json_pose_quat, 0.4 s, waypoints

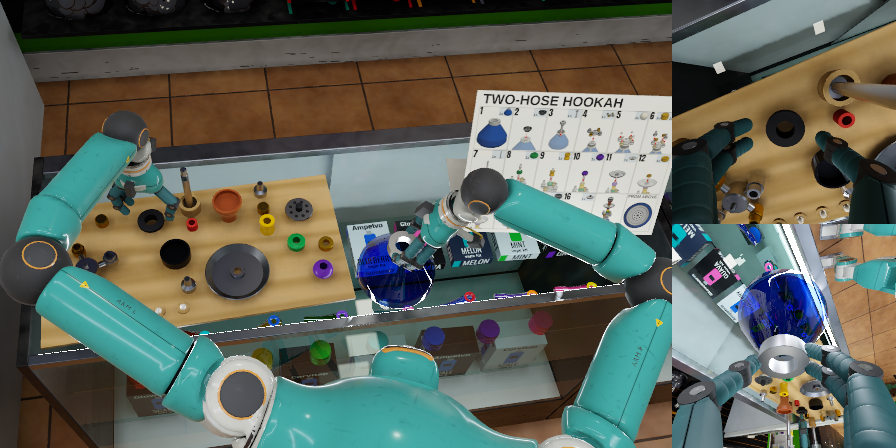R 405 36 134, 5 37 -93, -100 9 -2, 46, tips 0 -33 145, 12 28 146, -12 31 147. L 395 539 59, 0 0 -100, 0 -100 0, 68, tips 0 43 146, 12 -42 146, -12 -42 146. Base. Camera -257 95 1190, 54 6 -84, 22 -97 7
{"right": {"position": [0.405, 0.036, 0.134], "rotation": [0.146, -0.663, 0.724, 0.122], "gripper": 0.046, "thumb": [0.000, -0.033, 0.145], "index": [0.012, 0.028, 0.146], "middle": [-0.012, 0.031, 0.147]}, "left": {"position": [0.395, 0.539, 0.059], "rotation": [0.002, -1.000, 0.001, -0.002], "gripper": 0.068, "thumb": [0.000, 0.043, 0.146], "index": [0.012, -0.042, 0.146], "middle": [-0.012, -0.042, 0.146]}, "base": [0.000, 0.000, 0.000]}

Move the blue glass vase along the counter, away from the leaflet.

{"right": {"position": [0.403, 0.036, 0.130], "rotation": [0.144, -0.665, 0.722, 0.127], "gripper": 0.030, "thumb": [0.000, -0.009, 0.138], "index": [0.012, 0.011, 0.141], "middle": [-0.012, 0.010, 0.141]}, "left": {"position": [0.395, 0.539, 0.058], "rotation": [0.002, -1.000, 0.001, -0.001], "gripper": 0.069, "thumb": [0.000, 0.044, 0.146], "index": [0.012, -0.042, 0.147], "middle": [-0.012, -0.042, 0.147]}}
